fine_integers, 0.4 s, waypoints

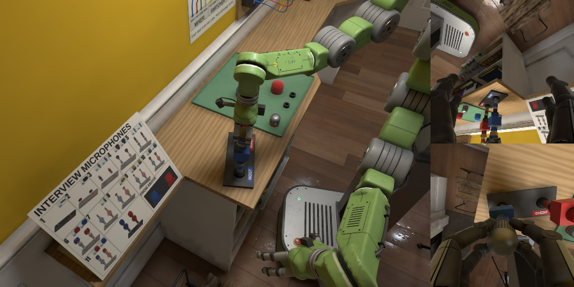R 473 170 223, 0 0 -100, 0 -100 0, 18, tips 19 -16 146, 18 18 146, -18 17 146, -18 -17 145. L 305 503 179, 26 -43 -87, 85 52 0, 126, tips 18 74 147, 18 -74 147, -18 -74 147, -18 74 147. Base. Camera 435 830 946, 12 -64 -76, -98 -20 0
47268,17008,22326,-31391,-52,-15,1771,1940,-1617,14577,1842,1754,14569,-1842,1721,14581,-1842,-1681,14548,30454,50259,17941,12985,23232,-3462,12610,1842,7401,14657,1842,-7408,14653,-1842,-7408,14653,-1842,7408,14654,0,0,0

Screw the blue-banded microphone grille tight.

47252,16978,22062,-31051,4702,-13,325,1868,277,13675,1942,-940,13275,-1742,-980,13372,-1742,917,13347,30440,50194,17985,13137,23120,-3439,12610,1842,7401,14657,1842,-7409,14653,-1842,-7409,14653,-1842,7410,14653,12,9,0
